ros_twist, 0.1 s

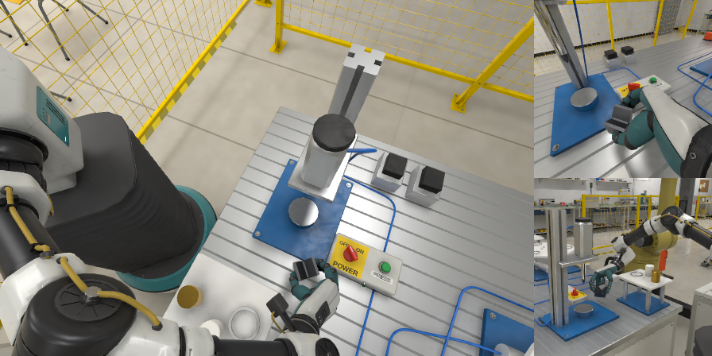R 507 -468 67, 4 64 -77, 100 -1 5, 44, tips 12 16 124, 23 75 126, 6 74 125, -10 41 57, -22 41 51. Camera 399 -504 716, 14 40 -90, 94 -34 0

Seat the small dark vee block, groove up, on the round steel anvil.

twist: {linear: {x: 0.093, y: 0.202, z: 0.068}, angular: {x: 0.02, y: 0.00, z: -0.46}}
gripper: {position: 0.029}
thumb: {thumb_x: 0.000, thumb_y: 0.000, thumb_z: 0.000}
index: {index_x: 0.000, index_y: 0.000, index_z: 0.000}
middle: {middle_x: 0.000, middle_y: 0.000, middle_z: 0.000}
ring: {ring_x: 0.003, ring_y: 0.007, ring_z: -0.009}
little: {little_x: 0.000, little_y: 0.000, little_z: 0.000}
